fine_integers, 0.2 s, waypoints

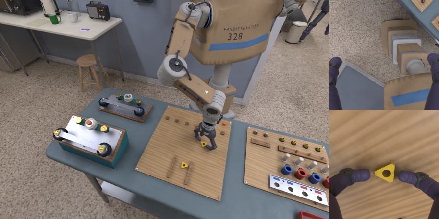R 354 -313 892, -1 0 -100, 96 27 0, 37, tips 0 -27 130, 0 27 130. L 282 201 1341, 0 0 -100, 0 -100 0, 126, tips 0 75 146, 0 -74 147. Base. Camera 753 -684 1653, -65 26 -71, 37 93 0
35407,-31330,89174,-18914,-25024,31,3683,0,-2673,12976,0,2670,13024,28223,20098,134131,31415,20,-30,12610,0,7456,14602,0,-7403,14656,0,0,0

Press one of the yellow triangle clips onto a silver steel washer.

35471,-31361,88970,-18913,-25024,27,3691,0,-2680,12975,0,2682,13015,28239,20096,134135,31420,21,-18,12610,0,7456,14602,0,-7403,14656,6,6,4
